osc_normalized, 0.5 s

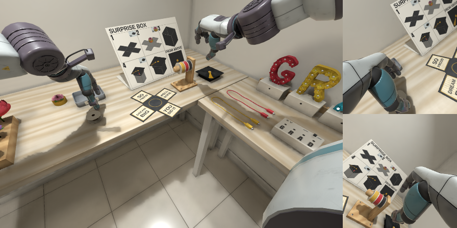R 637 -538 226, 46 -30 -84, 86 -8 50, 40, tips 21 17 153, 21 99 155, 9 54 93. L 774 -104 96, -8 -12 -99, -96 27 4, 78, tips 22 -9 153, 30 -107 154, 5 -108 154. Camera 242 -52 434, 57 -46 -69, -63 -78 0

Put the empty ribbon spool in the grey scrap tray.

[-0.101, -0.224, 0.030, 0.000, 0.000, 0.000, 0.32, 0.000, 0.000, 0.000, 0.000, 0.000, 0.000, 0.000, 0.000, 0.000, 0.014, 0.162, -0.247, 0.165, -0.110, -0.102, -0.31, 0.000, 0.000, 0.000, 0.000, 0.000, 0.000, 0.000, 0.000, 0.000]
